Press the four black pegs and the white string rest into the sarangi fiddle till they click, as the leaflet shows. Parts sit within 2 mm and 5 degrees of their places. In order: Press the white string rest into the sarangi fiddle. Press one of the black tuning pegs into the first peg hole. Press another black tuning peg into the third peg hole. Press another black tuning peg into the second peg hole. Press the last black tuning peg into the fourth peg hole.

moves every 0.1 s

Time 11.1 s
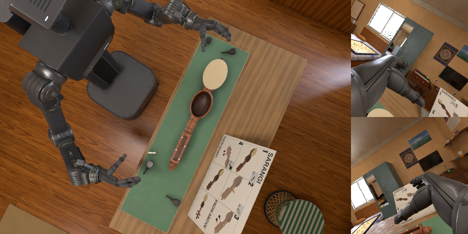C585 R459704221583512554554464424081t513490603i518589604m503589605r489590602l476588586e367758251 L536698333537511408408520466080t513510603i518411604m503411605r489410602l476412586e473763397

R499499501 L499499501
Rm500499500
Ri498500500m500484499r500491501l500498501
Ri496500500m500463488r500464495l502480506
Ri496500500m501454468r502447472l505455497
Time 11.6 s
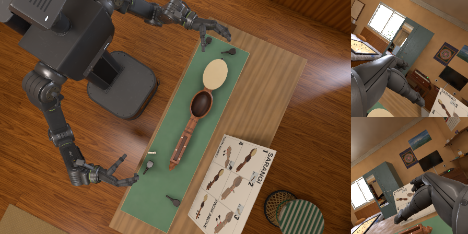C585 R459704221583512554554464424072t513490603i515589604m503560598r489563600l478574591e367758251 L536698333537511408408520466080t513510603i518411604m503411605r489410602l476412586e473763397

Rm502466464r502459456l506450473
Rm501486475l503470461
Rl502492470
Rm500499495l500500487
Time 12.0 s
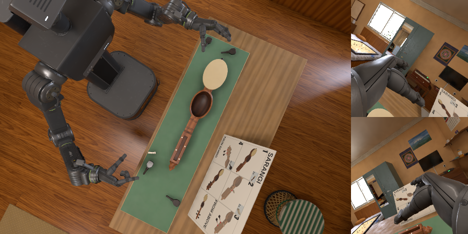C585 R459704221583512554554464424060t513489603i513588604m505537566r491533559l482533553e367758251 L536698333537511408408520466080t513510603i518411604m503411605r489410602l476412586e473763397

Rm500500496r500500498l501500498
Rl500500498 Lm500501500
Rr500500498 Li498500500m500516499r500509501l500502501
Li496500500m500537488r500536496l502520506
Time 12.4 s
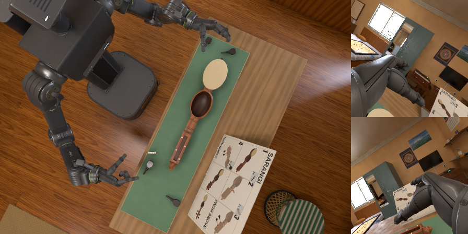C585 R459704221583512554554464424060t513489603i513588604m505537563r491533557l482533550e367758251 L536698333537511408408520466080t513510603i517411604m503422605r489417603l477414587e473763397

Rr500500498 Li496500500m501546468r502553473l505545497
Lm502534464r502542457l506550473
Lm501514475r502518463l503530461
Ll502508470
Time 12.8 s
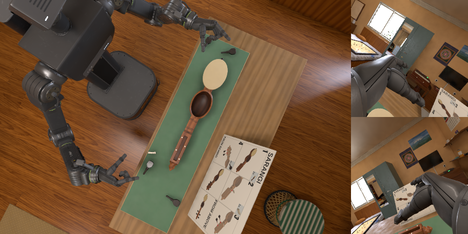C585 R459704221583512554554464424060t513489603i513588604m505537563r491533556l482533550e367758251 L536698333537511408408520466060t513511603i513412604m505463567r491467560l482468558e473763397

Lm500501495l500500487
Lm500500496r500499496
R500499501
R501496504502498498500 Lr500500498l500500499
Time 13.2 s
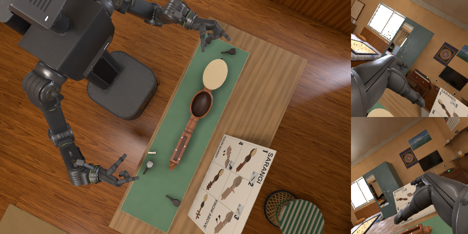C585 R459704221583512554554464424060t513489603i513588604m505537563r491533556l482533550e367758251 L536698333537511408408520466060t513511603i513412604m505463563r491466556l482468551e473763397

R503490508506495496500e503498497
R506483513512491493500e505496494
R508475518518486490500e507494490
R510467521524481487500e510493488
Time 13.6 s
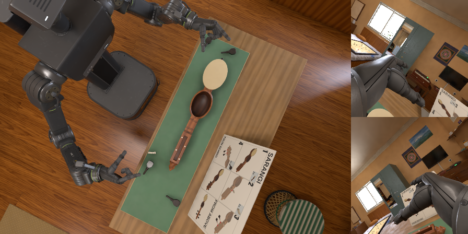C585 R461698226578498563559469426060t513489603i513588604m505537563r491533556l482533550e368757250 L536698333537511408408520466060t513511603i513412604m505463563r492467555l482468550e473763397

R510461523531477486500e512491485
R510455522537473486500e514489483
R509453519544469487500e515487482
R510452514551465489500e517484480
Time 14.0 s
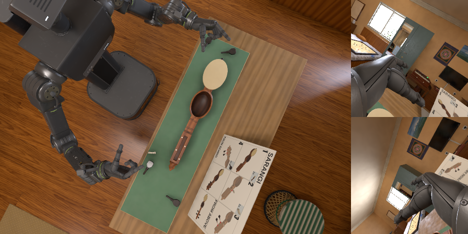C585 R464683233554459574577487437060t513489603i513588604m505537563r491533556l482533550e372754244 L536698333537511408408520466060t513511603i513412604m505463563r492467555l482468550e473763397

R512453506557462493500e517482479
R517458497563460497500e517479478
R525466487568458503500e517476477
R534478479573458509500e516474477
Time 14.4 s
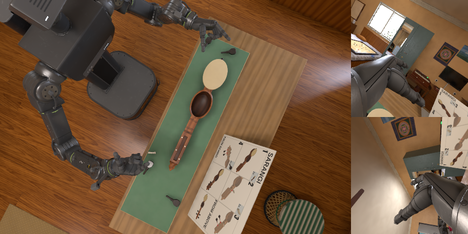C585 R468668231523414545596514478060t513489603i513588604m505537563r491533556l482533550e378748237 L536698333537511408408520466060t513511603i513412604m505463563r492467555l482468550e473763397

R544493473577458515500e514472477
R552510470580460521500e512470477
R559530469582462527500
R561549473583466532500
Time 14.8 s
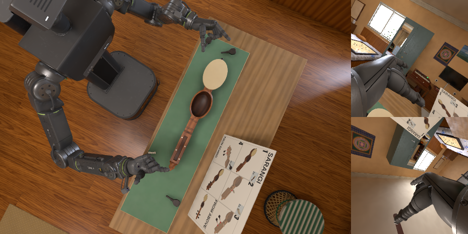C585 R485671219537410477588526541060t513489603i513588604m505537563r491533556l482533550e382740231 L536698334537511408408520466060t513511603i513412604m505463563r492467555l482468550e473763397

R558567478584471537500e505464479
R549581485584476541500e503463480
R536592492584482544500e500463482
R520598499584488546500e498462483
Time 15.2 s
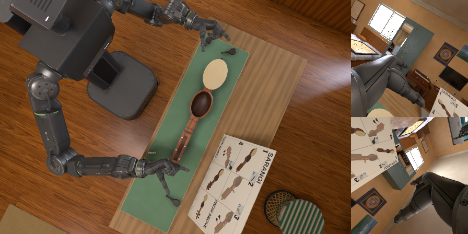C585 R502698212574479437565501576060t513489603i513588604m505537563r491533556l482533550e384730225 L536698334537511408408520466060t513511603i513412604m505463563r492467555l482468550e473763397

R503598503583494547500e496461484
R485591507581501547500e494463486
R470580508579507546500e492465488
R460566510575513545500e491469491
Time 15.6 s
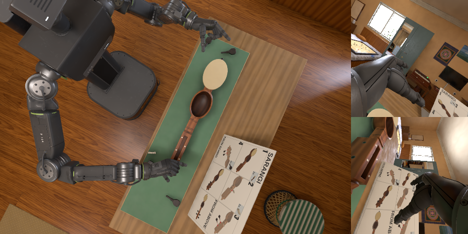C585 R498730214562566458573470561060t513489603i513588604m505537563r491533556l482533550e382718221 L536698333537511408408520466060t513511603i513412604m505463563r492467555l482468550e473763397

R454550511571517543500e491473493
R452535512565519540500e491474494
R453521512559519536500e492477495
R457510510552519532500e490482497
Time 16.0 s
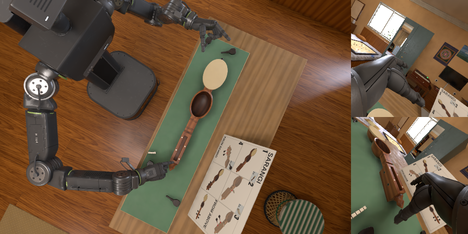C585 R483743219523597510594475523060t513489603i513588604m505537563r491533556l482533550e378710218 L536698333537511408408520466060t513511603i513412604m505463563r492467555l482468550e473763397

R463502509544517528500e492485498
R469497508537514523500e495487498
R476495506529511518500e495490499
R483495505521508513500e498493499
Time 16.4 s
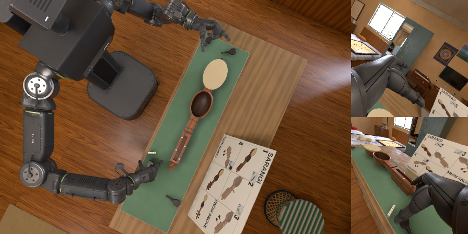C585 R472743223504589546600495501060t513489603i513588604m505537563r491533556l482533550e375705218 L536698333537511408408520466060t513511603i513412604m505463563r492467555l482468550e473763397

R489496503513505508500
hold
hold
hold
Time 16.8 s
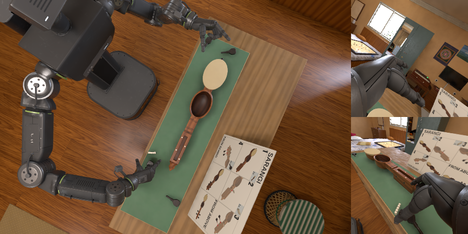C585 R470742223502585553600500497060t513489603i513588604m505537563r491533556l482533550e374704218 L536698333537511408408520466060t513511603i513412604m505463563r492467555l482468550e473763397

hold
hold
hold
R499498502
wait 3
R499500502497501497500t500501500
R499502502494502493500
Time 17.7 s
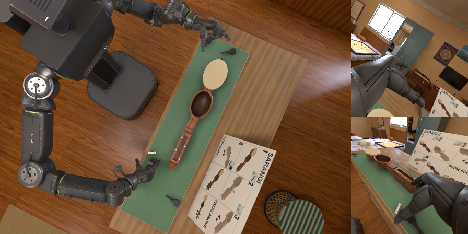C585 R470742223502585553600499497060t513490603i513588604m505537563r491533556l482533550e374704218 L536698333537511408408520466060t513511603i513412604m505463563r492467555l482468550e473763397

R498505503488504485500
R496508503484506479500
R495514503481507476500
R495519503483507477500
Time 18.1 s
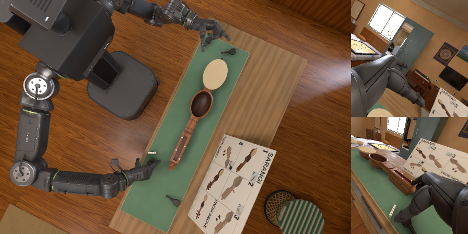C585 R470745223521590539598480493059t513490603i513588604m505537563r491533556l482533550e365705219 L536698333537511408408520466060t513511603i513412604m505463563r492467555l482468550e473763397

R497524503490504487500
R500527502500500499500
R502525500510496513500
R503521498517494522500
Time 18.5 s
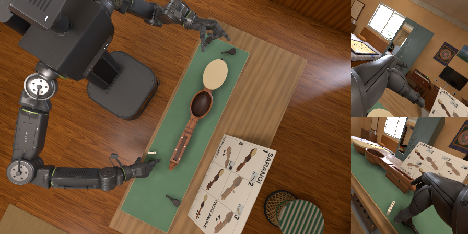C585 R470753224528590534596473492059t513490603i513588604m505537563r491533556l482533550e364707220 L536698333537511408408520466060t513511603i513412604m505463563r492467555l482468550e473763397

R503514499518493523500 L500500501
R502508499516494520500
R501504500511496514500
hold
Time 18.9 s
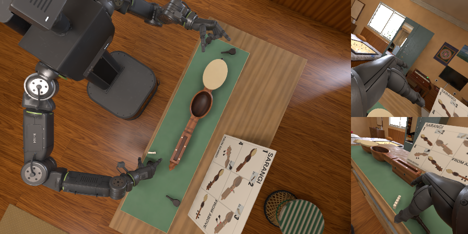C585 R470757223505586551600497496059t513490603i513588604m505537563r491533556l482533550e374710219 L536698333537511408408520466060t513511603i513412604m505463563r492467555l482468550e473763397

R500500501502499504500
hold
hold
hold
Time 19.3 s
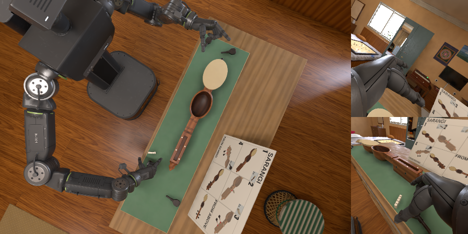C585 R470757223501585553600500497059t513490603i513588604m505537563r491533556l482533550e375710219 L536698333537511408408520466060t513511603i513412604m505463563r492467555l482468550e473763397

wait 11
Rt500508501i499496501
Rt500514501i499490501
Rt500513501i500488501
Rt500506500i500491499
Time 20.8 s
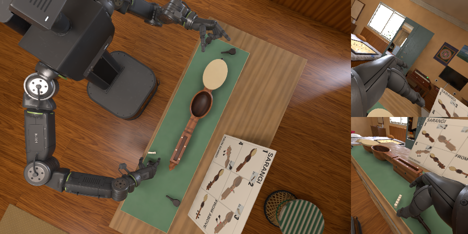C585 R470757223501585553600500497042t513502604i513577606m505537563r491533556l482533550e375710219 L536698333537511408408520466060t513511603i513412604m505463563r492467555l482468550e473763397

Rt500504500i500501500
Rt500502500i500501500
R499499501500500499500t500503500i500497500
R499499501498501498500t500507500i500490500m500500498r500501499l500500499e499496499
R499499502496501495500t501513499i501486499m501500497r500500497l501500498
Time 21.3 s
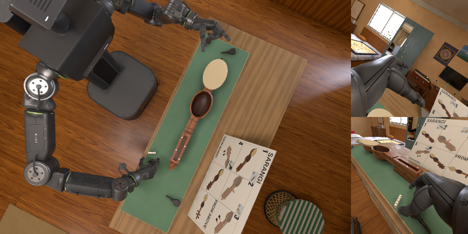C585 R470757223502585552600499497033t513508604i513571606m505537562r491534556l482533550e375710219 L536698333537511408408520466060t513511603i513412604m505463563r492467555l482468550e473763397

R498500503493503491500t500498500i500502500m501500500r501500500l500500501
R498501504490504486500r500500501
R497501505488505483500m500500502
R497502506486505481500
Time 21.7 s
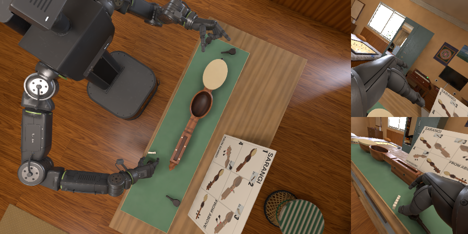C585 R470757224514589544599487494035t513507604i513573606m506537562r492534555l482533550e369709219 L536698333537511408408520466060t513511603i513412604m505463563r492467555l482468550e473763397

R496502507486505481500
R497503507487505481500
R497505508490504485500
R499506509494503491500
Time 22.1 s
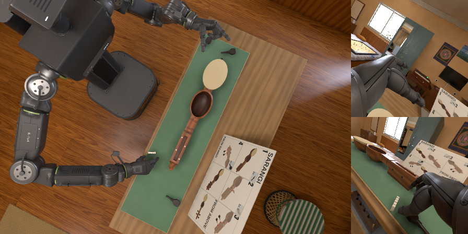C585 R470759225534589530594467492036t513506604i513573606m506537563r491534556l482533550e362709220 L536698333537511408408520466060t513511603i513412604m505463563r492467555l482468550e473763397

R500507509500500500500
R501507508506498508500
R502506506510496514500
R502505503513495517500
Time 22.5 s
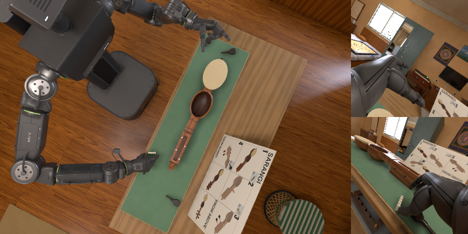C585 R470761228530590533595471492036t513506604i513573606m506537563r491534556l482533550e364710220 L536698333537511408408520466060t513511603i513412604m505463563r492467555l482468550e473763397

R502503502514495519500
R502503501514495519500
R502506502512495517500
R502509503510496514500e525502498
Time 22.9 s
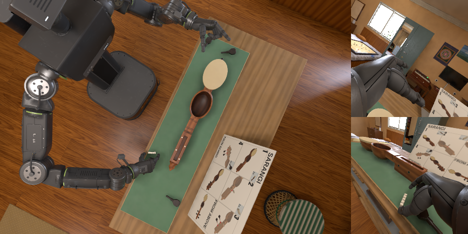C585 R470763228510587547599491494036t513506604i513573606m506537563r491534556l482533550e371711219 L536698333537511408408520466060t513511603i513412604m505463563r492467555l482468550e473763397

R501512503507497509500e519503499
R500512503t500504500i500498500e512504500
R499510502t500506500i500497500
R499506502500500501500
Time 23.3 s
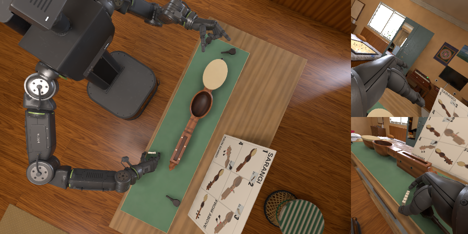C585 R471766229502585553600499497032t513509604i513571606m506537563r491534556l482533550e376713219 L536698333537511408408520466060t513511603i513412604m505463563r492467555l482468550e473763397

Rt500504500i500497500
Rt500503500i500497500
Rt500503500i500496500
Rt500504500i500496500
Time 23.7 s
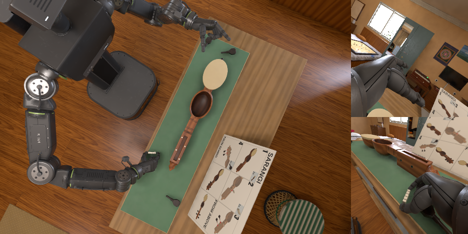C585 R471767229502585553600500497025t513514604i513567606m506537563r491534556l482533550e376713219 L536698333537511408408520466060t513511603i513412604m505463563r492467555l482468550e473763397

Ri500495500
Rt499504500i500494500
Rt499504500i500494500
Rt499500500i500498500
